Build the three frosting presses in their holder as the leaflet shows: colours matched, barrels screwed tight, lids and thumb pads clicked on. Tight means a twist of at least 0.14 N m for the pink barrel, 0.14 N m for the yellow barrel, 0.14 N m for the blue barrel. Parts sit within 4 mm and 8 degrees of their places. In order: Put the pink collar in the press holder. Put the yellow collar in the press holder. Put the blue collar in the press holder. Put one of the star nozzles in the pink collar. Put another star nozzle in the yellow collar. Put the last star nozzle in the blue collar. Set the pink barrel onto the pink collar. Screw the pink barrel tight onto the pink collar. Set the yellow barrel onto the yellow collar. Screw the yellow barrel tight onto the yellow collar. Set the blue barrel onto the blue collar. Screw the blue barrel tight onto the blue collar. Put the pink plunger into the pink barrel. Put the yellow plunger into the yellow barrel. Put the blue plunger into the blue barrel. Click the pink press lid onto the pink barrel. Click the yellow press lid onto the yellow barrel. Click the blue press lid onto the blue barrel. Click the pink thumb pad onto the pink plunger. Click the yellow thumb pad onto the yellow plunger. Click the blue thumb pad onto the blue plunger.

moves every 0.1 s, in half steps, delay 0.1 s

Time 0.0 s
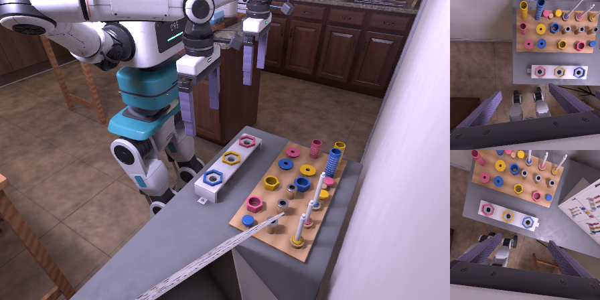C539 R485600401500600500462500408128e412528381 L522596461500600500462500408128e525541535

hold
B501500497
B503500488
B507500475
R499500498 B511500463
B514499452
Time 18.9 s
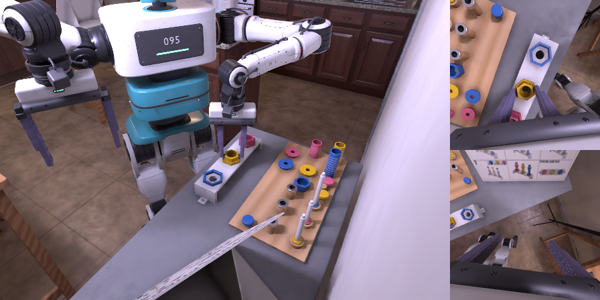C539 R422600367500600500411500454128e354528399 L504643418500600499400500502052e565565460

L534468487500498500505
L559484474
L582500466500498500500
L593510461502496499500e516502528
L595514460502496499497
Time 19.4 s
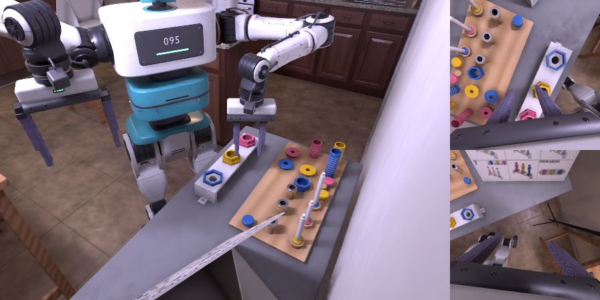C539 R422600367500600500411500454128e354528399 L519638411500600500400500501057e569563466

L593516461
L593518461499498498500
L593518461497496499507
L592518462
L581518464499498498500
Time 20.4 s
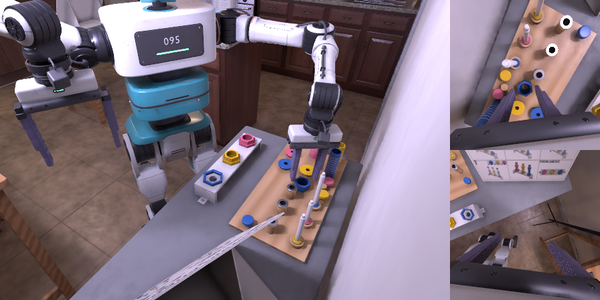C539 R422600367500600500411500454128e354528399 L557648396500600500400500497054e571569469

L499500498
hold
hold
L498510501
L498518501
L500522500500498500500
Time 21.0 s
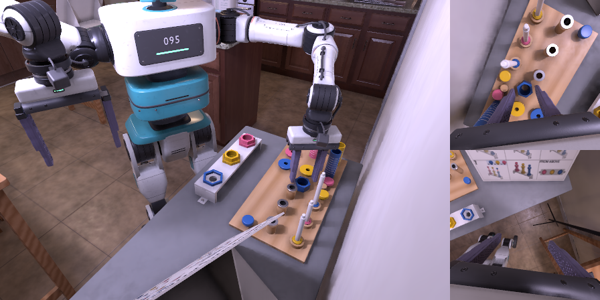C539 R422600367500600500411500454128e354528399 L557649396500600500400500497054e571569468

L500520500
L500516500
L500510500
hold
hold
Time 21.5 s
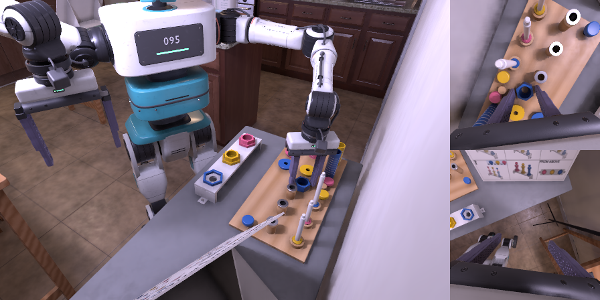C539 R422600367500600500411500454128e354528399 L557654396500600500400500496054e571572468

L500500500500500500460
L500500500500500500460
L500500500500500500460
hold
L500500500500500500460
L500500500500500500490
L500500500500500500490
L500500500500500500490
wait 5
L500484500
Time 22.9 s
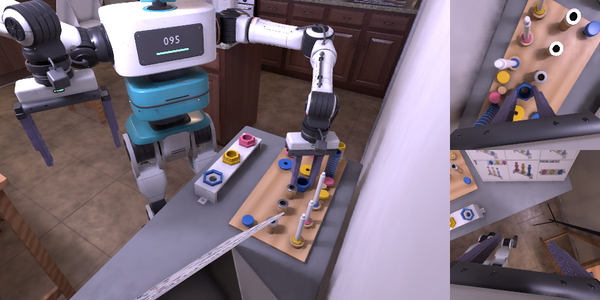C539 R422600367500600500411500454128e354528399 L557654396500600500400500496041e571572468

L499468498
L493452500
L482446501
L453458500500502500500e494476490
L426478500500504500500e489482481
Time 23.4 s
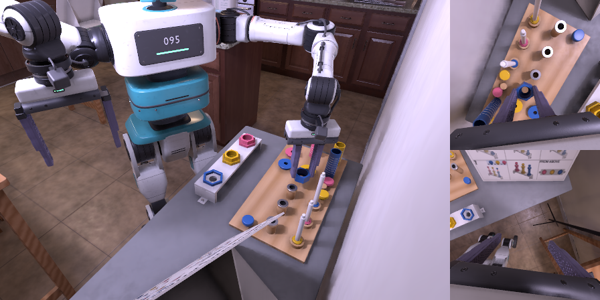C539 R422600367500600500411500454128e354528399 L554643395500600499400500496041e571568469

L407492499500504500500e484490472
L401496501501504502500e479492468
L398496500e476498463
L398496500501504502500e471496459
L400496499
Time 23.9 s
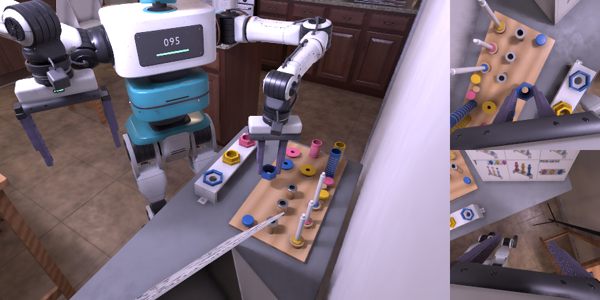C539 R422600367500600500411500454128e354529399 L530641396501600500400501499041e566565461

L401500501500502500500
L400498499500504500500
L401498501501504502500
L410500502499504503500
L426500500
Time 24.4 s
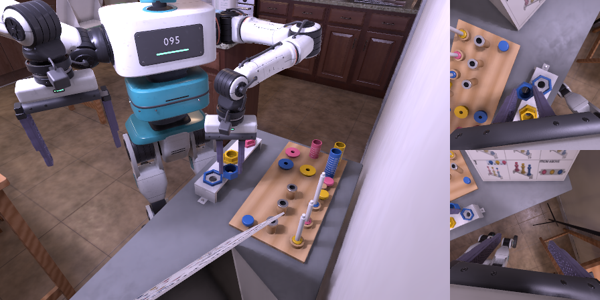C539 R422600367500600500411500454128e354529399 L503640395501600500400501502041e555564448

L446500499
L468500500e479494484
L487500501
hold
hold
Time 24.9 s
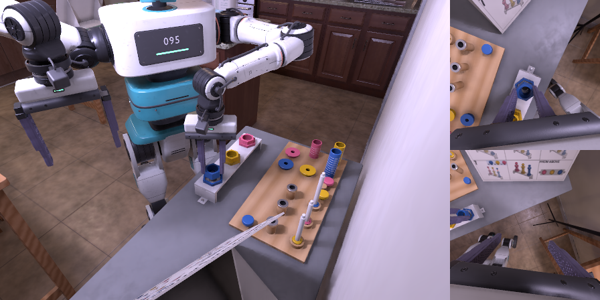C539 R422600367500600500411500454128e354528399 L490640396500600500400500503041e548564443

hold
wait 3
L500504500
L499510498
L499514498
L500516500
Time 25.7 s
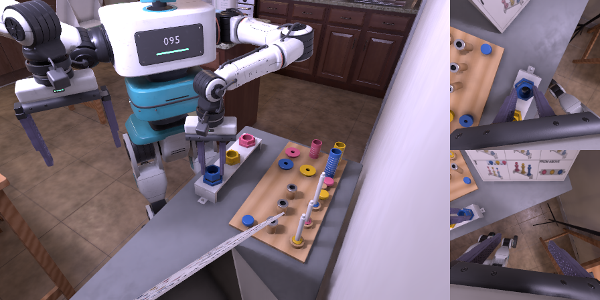C539 R422600367500600500411500454128e354528399 L490642395500600500400500503041e548565443

L500516500
L500512500
L500508500
hold
hold
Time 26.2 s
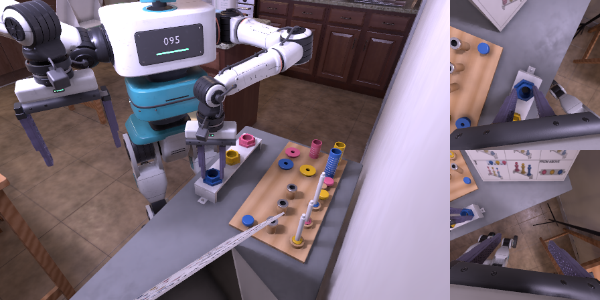C539 R422600367500600500411500454128e354528399 L490645395500600500400500503041e548567442

L500502500500502500514
L500502500500502500511
hold
hold
hold
hold
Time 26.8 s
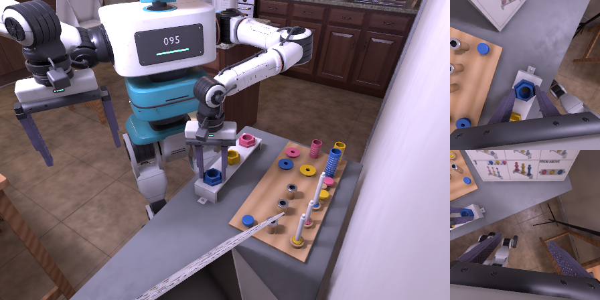C539 R422600367500600500411500454128e354528399 L490645395500600500400500504052e548567442

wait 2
L502484499
L504470500
L515462498
L530462496502500499490
L558474489
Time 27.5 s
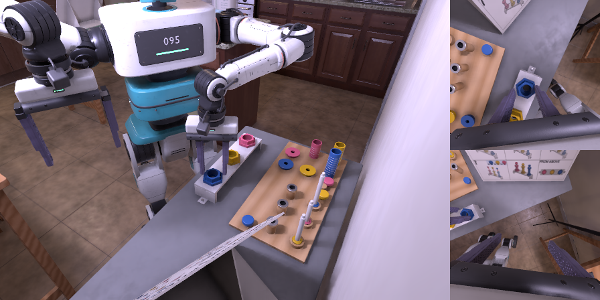C539 R422600367500600500411500454128e354528399 L491640395500600499400500504052e549564443

L583488483
L595494484e540498537
L598494484e535492535
L598494484
L597494483
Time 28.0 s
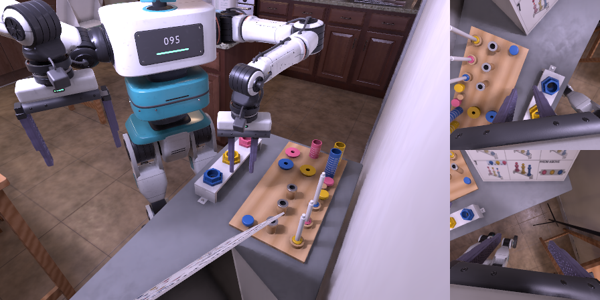C539 R422600367500600500411500454128e354529399 L513636391500600500400500504042e558562451

L598494481
L597496483
L589500485
L576506488
L552526490e505510504
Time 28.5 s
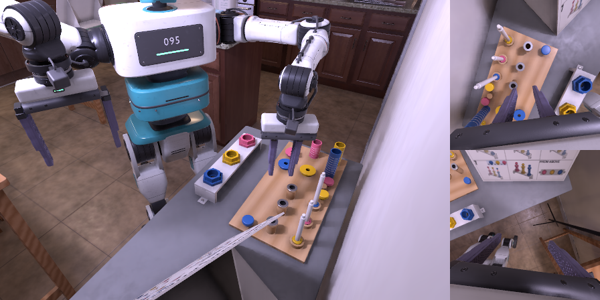C539 R422600367500600500411500454128e354529399 L539635387500600501400500504042e564564458

L526546494e502514503
L508542498
L500528500
L500512500
hold
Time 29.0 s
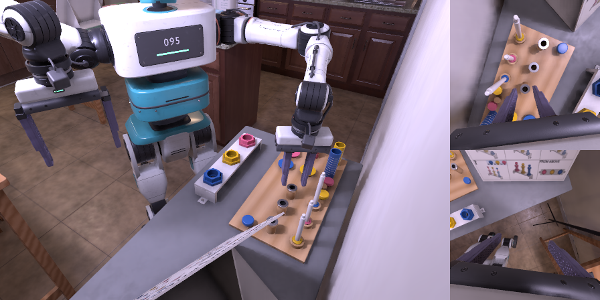C539 R422600367500600500411500454128e354529399 L546643385500600500400500504042e564567458

L500500500
hold
hold
L500506500
L500514500
L500518500
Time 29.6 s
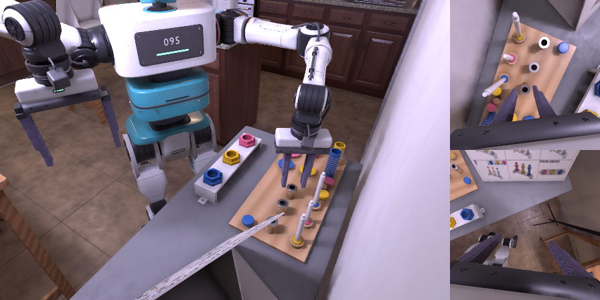C539 R422600367500600500411500454128e354529399 L546644386500600500400500504042e564568458

L500516500
L500512500
L500506500
L500502500
L500500500498498501460
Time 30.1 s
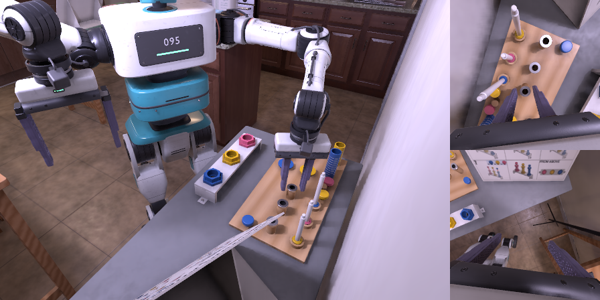C539 R422600367500600500411500454128e354529399 L547648386500600500400500504042e564570458

L500500500498498501460
L500500500500500500460
L500500500500500500463
hold
hold
hold
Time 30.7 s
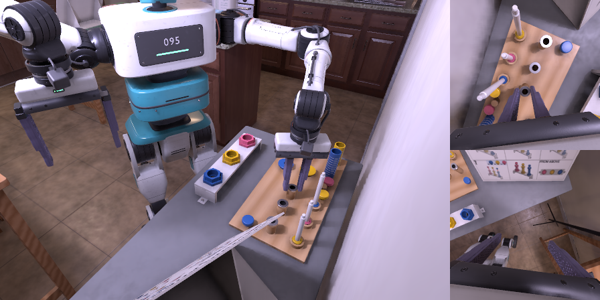C539 R422600367500600500411500454128e354529399 L547648386500600500400500503029e564570458

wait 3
L500484500
L500464500
L498440501
L497428506
L486442527e511466519
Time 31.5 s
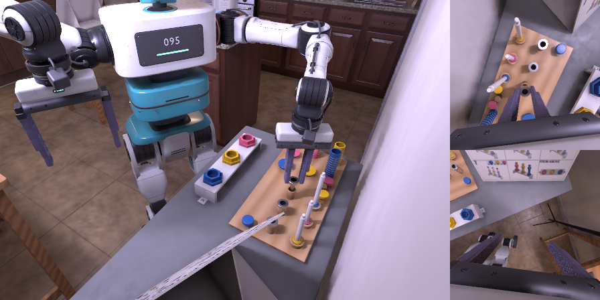C539 R422600367500600500411500454128e354529399 L546638386500600499400500503029e565567459

L472466551
L462480573
L454488587
L451490594
L451490594e520486549
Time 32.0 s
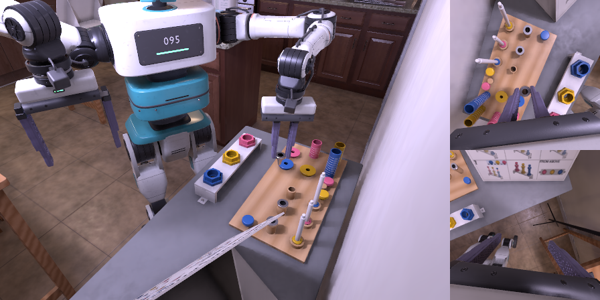C539 R422600367500600500411500454128e354528399 L537630403501600499400501503029e571561469

L451490594
L451490594
L451490594
L451494590
L457504577
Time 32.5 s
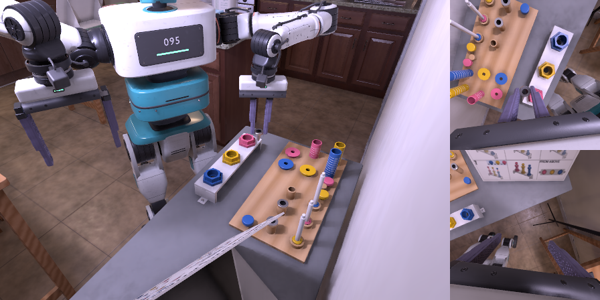C539 R422600367500600500411500454128e354529399 L524627429501600498400501503029e576559483

L467516562
L481524535
L492524514e499504498
L498514504
hold
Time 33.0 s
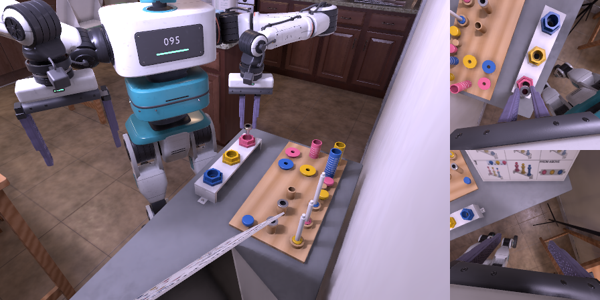C539 R422600367500600500411500454128e354529399 L518632440500600500400500503029e577560486

hold
hold
hold
L500510500
L500522500
L500532500
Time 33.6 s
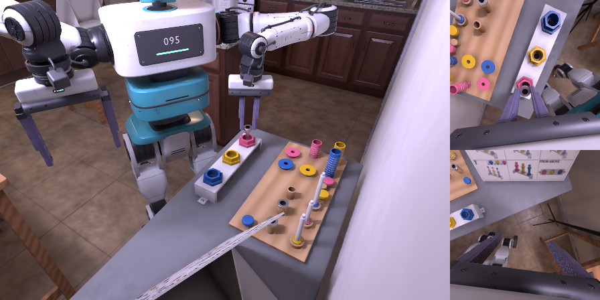C539 R422600367500600500411500454128e354528399 L518634440500600500400500503029e577561486

L500536500
L500532500
L500524500
L500514500
L500508500
